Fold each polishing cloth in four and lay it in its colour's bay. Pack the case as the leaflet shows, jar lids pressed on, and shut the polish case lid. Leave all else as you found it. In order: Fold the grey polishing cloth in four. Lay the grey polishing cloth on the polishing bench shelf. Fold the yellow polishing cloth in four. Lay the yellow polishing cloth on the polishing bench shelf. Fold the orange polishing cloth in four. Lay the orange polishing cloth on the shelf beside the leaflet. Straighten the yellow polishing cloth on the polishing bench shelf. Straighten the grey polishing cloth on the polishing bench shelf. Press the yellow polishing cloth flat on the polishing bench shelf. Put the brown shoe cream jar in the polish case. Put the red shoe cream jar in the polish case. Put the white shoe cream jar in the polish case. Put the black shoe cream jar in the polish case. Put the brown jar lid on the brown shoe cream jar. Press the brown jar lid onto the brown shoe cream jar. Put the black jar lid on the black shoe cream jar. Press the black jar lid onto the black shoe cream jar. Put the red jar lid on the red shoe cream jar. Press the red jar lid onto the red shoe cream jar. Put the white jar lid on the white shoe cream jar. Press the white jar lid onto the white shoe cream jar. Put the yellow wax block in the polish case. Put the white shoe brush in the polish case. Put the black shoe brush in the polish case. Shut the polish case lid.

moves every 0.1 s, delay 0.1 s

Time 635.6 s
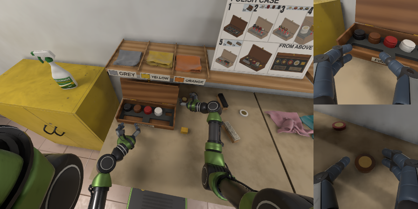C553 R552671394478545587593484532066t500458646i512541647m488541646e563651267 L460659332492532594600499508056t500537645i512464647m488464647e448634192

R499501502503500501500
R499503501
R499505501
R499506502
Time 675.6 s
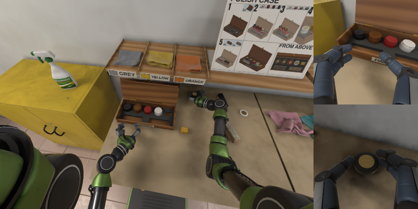C553 R570673406489539591597484518047t500467645i512529646m488534647e568647275 L460659332492532594600500508056t500537645i512464647m488464647e448634192

Rm500497500
Rt500502500m500496500
Rt500504500i500499500m500495500
hold
R499498496m500496499
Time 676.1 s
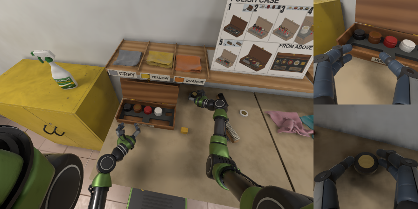C553 R570673406489539591597484518047t500467646i512530646m488533647e568647275 L460659332492532594600500508056t500537645i512464647m488464647e448634192

R497496491t500502499m500497499
R495494484500499500500i500501500
R492491477500498500500t500501500m500497500
R490490472500497500500
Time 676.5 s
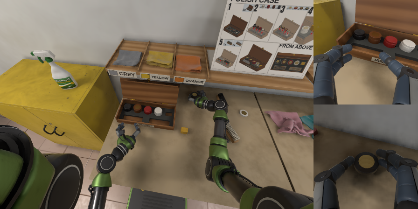C553 R569672403489539591597484518047t500467645i512529646m488534646e567648273 L460659332492532594600500508056t500537645i512464647m488464647e448634192

R489489470500497500500
R489490469500497500500
R490490469500497500500
R489490469501497500500
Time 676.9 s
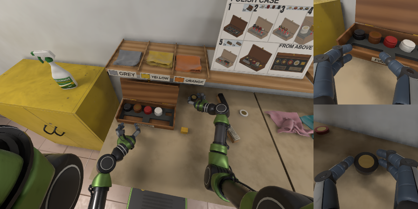C553 R566669393486539591596484522048t500467646i512530646m488534647e565652266 L460659332492532594600500508056t500537645i512464647m488464647e448634192

R488490469501497500500
R486491470500496500500i500501500
R485490471500496500500
R483490472500496500500
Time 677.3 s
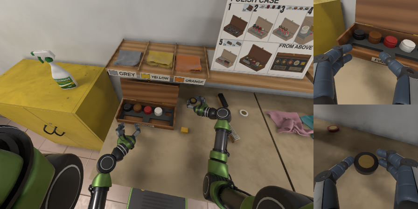C553 R562666385483539590596484524048t500467646i512530646m488534647e563654257 L460659332492532594600500508056t500537645i512464647m488464647e448634192

R481491473500496500500t500501499
R480491474500496500500
R480490475500495500500m500498500
R480490476501495500500t500503500i500499500m500496499
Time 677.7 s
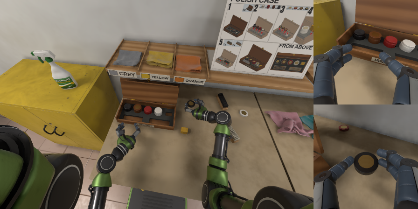C553 R556663375479539589594484529048t500466645i512531646m488534647e560655250 L460659332492532594600500508056t500537645i512464647m488464647e448634192

R480491475500495500500t500506500i500497500m500494499
R479492476500495500500t500506499
R479492476500495500500t500505499m500495499
R478491478500495500500t500503499m500496499
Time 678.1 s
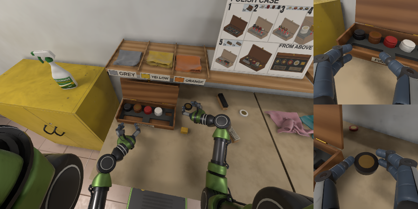C553 R549660367474539588593484534046t500468645i512528646m488533647e558656244 L460659332492532594600499508056t500537645i512464647m488464647e448634192

R477492480500496500500t500502500i500501500
R474493485500496501500t500501500m500496499
R471496490500496501500t500501500i500502500
R469498494500495500500t500501500m500497500
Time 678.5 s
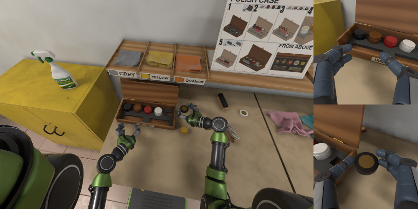C553 R542658361470539587591484538047t500467645i512529646m488534646e557656239 L460659332492532594600499508056t500537645i512464647m488464647e448635192

R468499497501495500500
R468499498500496500500i500501500
R468498498500496500500
R467498498500496500500
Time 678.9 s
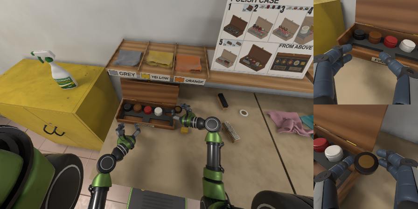C553 R531658360466539586589484543048t500467646i512530646m488534647e556656238 L460659332492532594600499508056t500537645i512464647m488464647e448634192

R467498498500495500500
R467499498500496500500
R467499499500496500500
R466499500500496500500m500496499
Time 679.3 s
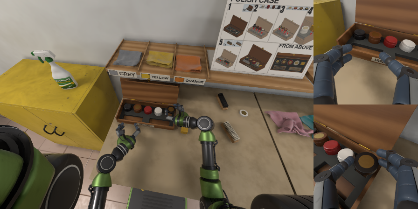C553 R521657360462540584587484547048t500467646i512530646m488534647e556656239 L460659332492532594600499508056t500537645i512464647m488464647e448634192

R466499501501495501500
R467499501500495501500
R468500502500496500500t500503500m500497500
R468500503500496500500
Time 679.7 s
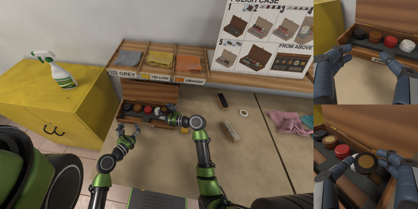C553 R510657360458539582585484551048t500467646i512530646m488533646e556656241 L460659332492532594600499508056t500537645i512464647m488464647e448634192

R468499504500496500500i500499500
R468499504500495500500t500502499
R467500504500495500500i500500501
R467500504500496500500t500501499i500501500
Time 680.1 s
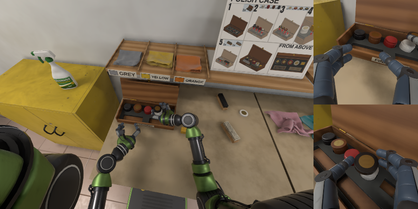C553 R499657362455539580582484555047t500467646i512530646m488534647e555656245 L460659332492532594600499508056t500537645i512464647m488464647e448634192

R467500504500496500500t500501500m500497500
R467500504500496500500
R466499504500496500500t500502500i500499500m500496499
R466499504500496500500t500504500i500498500m500495499
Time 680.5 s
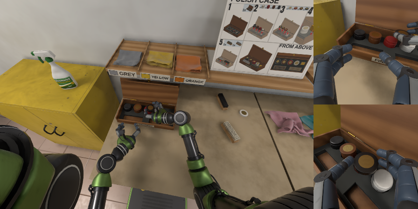C553 R490658363452539578580484558048t500467645i512530646m488534647e553656250 L460659332492532594600499508056t500537645i512464647m488464647e448634192

R467499505500496500500
R468500505500495500500m500496500
R468501506t500503500i500501500m500497500
R469501506500496501500t500502500
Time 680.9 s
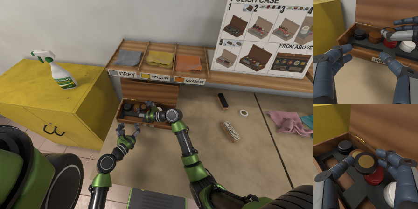C553 R477658365448540575577484562047t500467646i512529646m488533647e550654255 L460659332492532594600499508056t500537645i512464647m488464647e448634192

R469501507500496501500m500497499
R469501508500496500500t500501499
R468501508500496500500
R469501508500496500500
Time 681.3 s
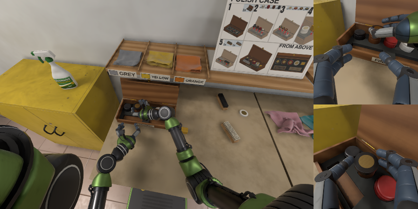C553 R467658367444539573574484565048t500467646i512530646m488534647e546653261 L460659332492532594600499508056t500537645i512464647m488464647e448634192

R469502508500496500500t500501500
R470503509t500503500i500499500m500496500
R470505510500497500500t500504500i500498500m500495500
R474507509
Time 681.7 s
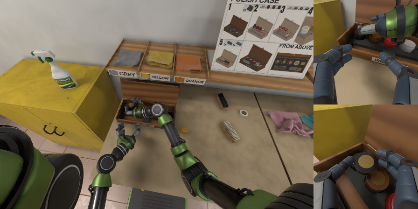C553 R457659370442539571572484568048t500467645i512530646m488533647e542650267 L460659332492532594600499508056t500537645i512464647m488464647e448634192

R480508507500498500500i500499500
R488507504t500502499i500501500m500496499
Rm500497499
Rt500501500
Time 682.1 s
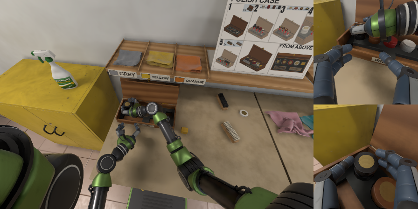C553 R451662373440539570571484569046t500467646i512528646m488534647e538648271 L460659332492533594600499508056t500537645i512464647m488464647e448634192

Ri500501500
R500499499m500497500
hold
hold
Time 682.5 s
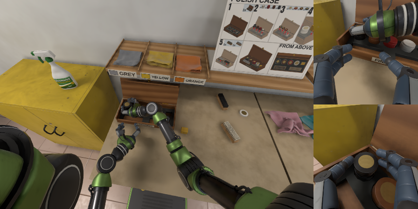C553 R450662373440539570571484569048t500467646i512530646m488533646e538648271 L460659332493532594600499508056t500537645i512464647m488464647e448634192

R500502499
R501504499i500501500
R501505499
R501506499t500501500
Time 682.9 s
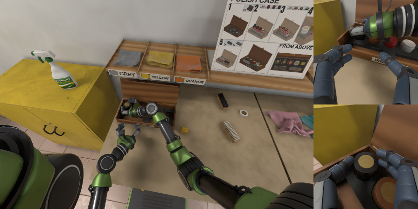C553 R450663373440539570571484569048t500467646i512530646m488534647e538648271 L460659332493532594600499508056t500537645i512464647m488464647e448634192

R501505499m500498500
R501504499
R501502499
R501502499t500502499m500497499
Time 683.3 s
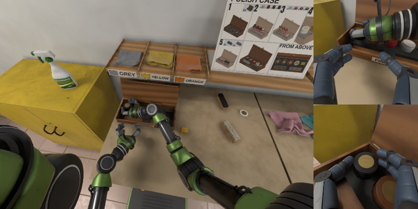C553 R450665373440539570571484569048t500466646i512530646m488534647e538648271 L460659332493532594600499508056t500537645i512464647m488464647e448634192

R501503499
R501503499
R500504499t500503500i500499500m500496500
R500504499t500505500i500497500m500495500
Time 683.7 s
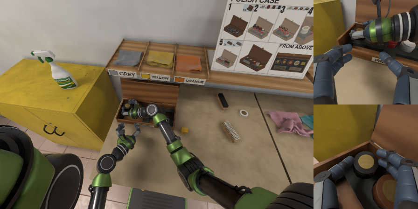C553 R451666373440539570571484569048t500467645i512530646m488533646e538648271 L460659332493532594600499508056t500537645i512464647m488464647e448634192

R500503499t500506499m500494499
R500502499t500505499m500495499
Rt500503499i500500499m500496499
Rt500502500i500501500
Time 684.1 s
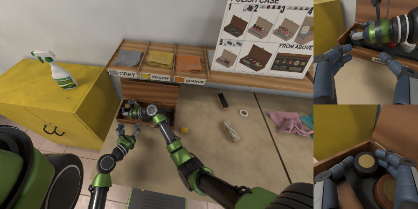C553 R450667373440539570571484569046t500468645i512528646m488534647e538648271 L460659332493532594600499508056t500537645i512464647m488464647e448634192

Rt500501500i500502500m500496500
Rm500497500
Rt500501500
hold
Rm500498500
Rt500501500m500499500
Rt500499500m500501500
Rt500498500i500502500m500502500
Rt500496500i500504500m500504500
Rt500496500i500504500m500504500
Ri500505500m500501500
Ri500504500
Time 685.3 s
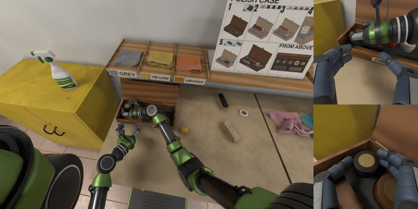C553 R450667373440540570571484569054t500463645i512533646m488538647e538648271 L460659332493532594600499508056t500537645i512464647m488464647e448634192

hold
hold
hold
Ri500501501
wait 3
R501499499
hold
R502499499
hold
hold
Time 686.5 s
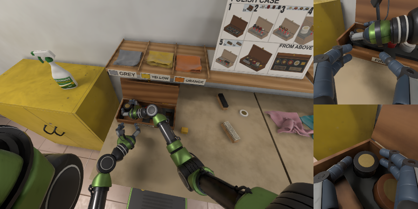C553 R451667373440539570571484569057t500463645i512537647m488537647e538648271 L460659332493532594600499508056t500537645i512464647m488464647e448634192

hold
R500497499
R500494499
R500491499
R501490499
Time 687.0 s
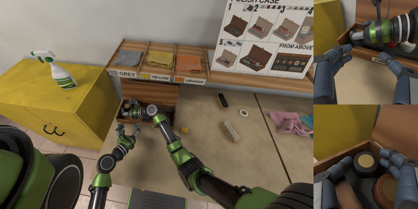C553 R451666373440540570571484569057t500463645i512537647m488537647e538648271 L460659332493532594600499508056t500537645i512464647m488464647e448634192

R501490499
R501490499
hold
hold
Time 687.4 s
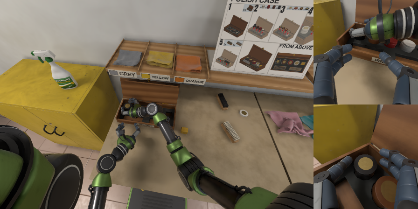C553 R451663373440540570571484569057t500463645i512537647m488537647e538648271 L460659332493532594600499508056t500537645i512464647m488464647e448634192

hold
hold
R499498498t500504500i500496500m500496500
R498498497t500505500i500495500m500495500
R497498497t500505500i500495500m500495500
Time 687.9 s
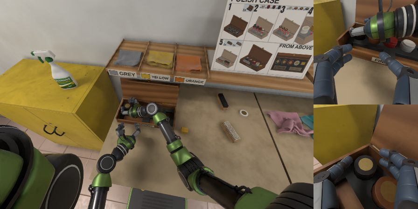C553 R451663373440540570571484569054t500464645i512535647m488536647e538648271 L460659332493532594600499508056t500537645i512464647m488464647e448634192

R496498496t500505500i500494500m500495500
R495498496t500505500i500494500m500494500
R495499495t500505500i500494500m500494500
Rt500505500i500494500m500494500
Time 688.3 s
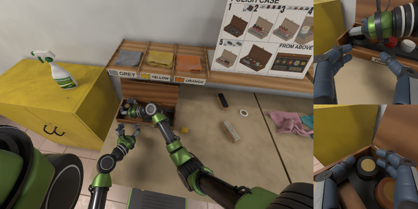C553 R449663372440540570571484569042t500470646i512529647m488530647e537648271 L460659332493532594600499508056t500537645i512464647m488464647e448634192

R498499497t500505500i500494500m500494500
R499500498t500505500i500494500m500494500
R500501498t500505500i500494500m500494500
R501503499t500505500i500494500m500494500
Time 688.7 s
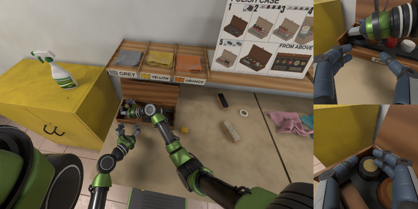C553 R448663371440539570571484569029t500476645i512522647m488523647e537648270 L460659332493532594600499508056t500537645i512464647m488464647e448634192

R501503499t500505500i500494500m500494500
R501504500t500505500i500494500m500494500
R501504499t500505500i500494500m500494500
R501505499t500505500i500494500m500494500
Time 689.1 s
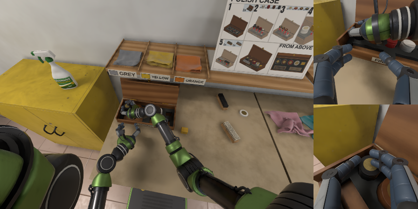C553 R448664371440539570571484569017t500482645i512515647m488517647e537648270 L460659332493532594600499508056t500537645i512464647m488464647e448634192

R500507499t500505500i500494499m500493499
Rt500505500i500494499m500493499
R499508498t500505500i500494500m500492499
Rt500505500i500495500
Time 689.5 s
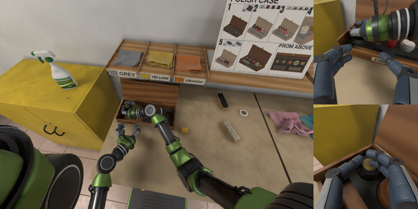C553 R448664372440538571571484569007t500487646i512509646m488515648e537648271 L460659332492532594600499508056t500537645i512464647m488464647e448635192

Rt500505500i500496500m500492499
Rt500505500m500491499
Rm500490498
hold
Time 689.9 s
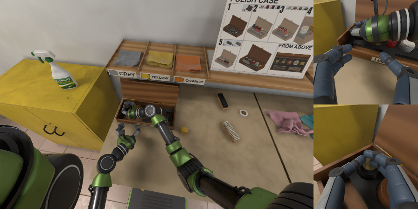C553 R448664372440538571571483569000t500492646i512505647m488515649e537648271 L460659332492532594600500508056t500537645i512464647m488464647e448635192

Rt500503499i500497499m500492497
Rt500507496i500494497m500488495
Rt500512493i500490495m500484493
R499507498498499500500t500515492i500488494m500481492
R498504498
R498501497t500510495
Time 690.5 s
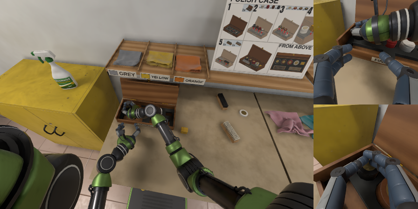C553 R448664372441538571571483568000t500498643i512503646m488513648e537648270 L460659332492532594600500508056t500537645i512464647m488464647e448635192

R499498497
R499495497
Rm500489495
hold
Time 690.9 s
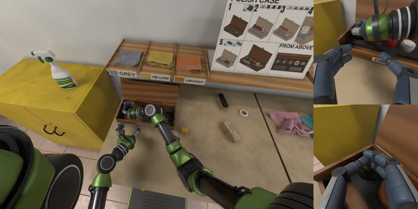C553 R448663371440539570570484569000t500501642i512503646m488506646e537648270 L460659332493532594600499508056t500537645i512464647m488464647e448634192

R501497499
hold
hold
hold
